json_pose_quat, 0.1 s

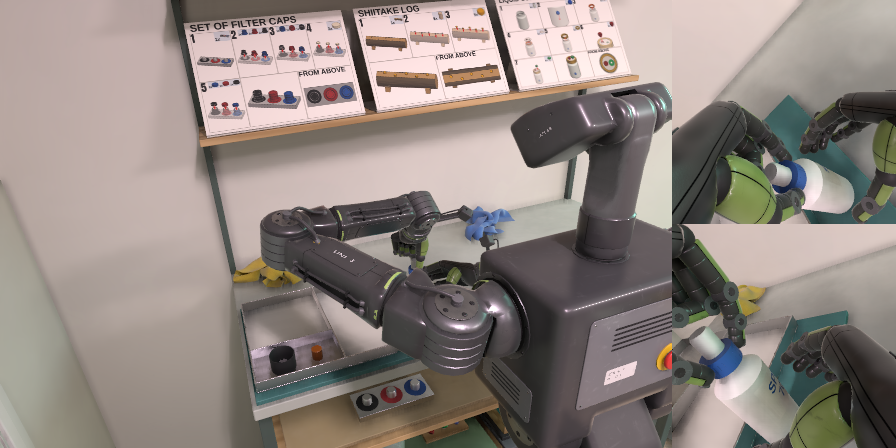R 452 45 87, 1 90 -44, 100 0 1, 82, tips 15 -2 124, 21 95 125, 4 95 125, -12 96 121, -28 95 107. L 452 68 156, -1 1 -100, -98 21 1, 13, tips 14 -27 124, 17 -66 125, 6 -45 63, -10 -43 56, -22 -42 51. Base. Camera -378 480 699, 88 -23 -41, -29 -95 -9
{"right": {"position": [0.452, 0.045, 0.087], "rotation": [0.371, -0.599, -0.601, -0.378], "gripper": 0.082, "thumb": [0.015, -0.002, 0.124], "index": [0.021, 0.095, 0.125], "middle": [0.004, 0.095, 0.125], "ring": [-0.012, 0.096, 0.121], "little": [-0.028, 0.095, 0.107]}, "left": {"position": [0.452, 0.068, 0.156], "rotation": [0.000, 0.628, -0.778, -0.004], "gripper": 0.013, "thumb": [0.014, -0.027, 0.124], "index": [0.017, -0.066, 0.125], "middle": [0.006, -0.045, 0.063], "ring": [-0.010, -0.043, 0.056], "little": [-0.022, -0.042, 0.051]}, "base": [0.000, 0.000, 0.000]}

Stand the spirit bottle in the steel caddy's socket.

{"right": {"position": [0.451, 0.019, 0.100], "rotation": [0.372, -0.598, -0.601, -0.378], "gripper": 0.083, "thumb": [0.015, -0.003, 0.124], "middle": [0.004, 0.096, 0.125], "ring": [-0.012, 0.097, 0.121], "little": [-0.028, 0.096, 0.107]}, "left": {"position": [0.451, 0.078, 0.180], "rotation": [0.001, 0.628, -0.778, 0.000], "gripper": 0.000, "thumb": [0.018, -0.048, 0.117], "index": [0.019, -0.046, 0.118], "middle": [0.006, -0.044, 0.063], "little": [-0.021, -0.041, 0.052]}}
